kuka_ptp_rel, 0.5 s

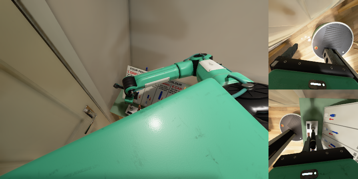R joints 49 41 -88 118 -130 83 -153, 396 -141 984, 0 0 -100, 79 -61 0, 17. L joints -36 24 -19 95 8 -53 25, 130 289 706, 0 0 -100, 0 -100 0, 110. Torso joints 899. Base. Head -26 60. Camera 112 -29 1673, 45 -22 -87, -43 -90 0

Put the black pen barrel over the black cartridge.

R: PTP_REL {A1 -0.75, A2 -0.37, A3 -0.57, A4 -1.38, A5 -0.95, A6 -1.19, A7 -0.35}
R: GRIP(0.0)
